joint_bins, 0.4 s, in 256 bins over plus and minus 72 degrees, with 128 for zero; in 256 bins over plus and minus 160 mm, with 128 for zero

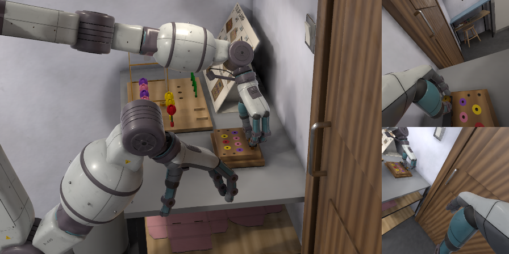R joints 20 0 31 137 15 -112 -22, 469 -376 257, 0 0 -100, 100 0 0, 119, tips 21 -13 152, 30 130 154, 6 130 155. L joints 77 11 -75 29 107 -64 -80, 863 58 81, 0 1 -100, -10 99 1, 13, tips 21 -39 153, 34 -74 154, 9 -72 153. Torso joints 554. Base. Camera 8 -1395 1068, 36 80 -49, 90 -42 -3

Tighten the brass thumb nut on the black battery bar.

128 128 128 128 128 128 128 255 128 128 128 128 128 128 128 128 128 127 133 127 138 126 134 138 32 128 142 132 129 121 130 128 123 130 128 128 128 128
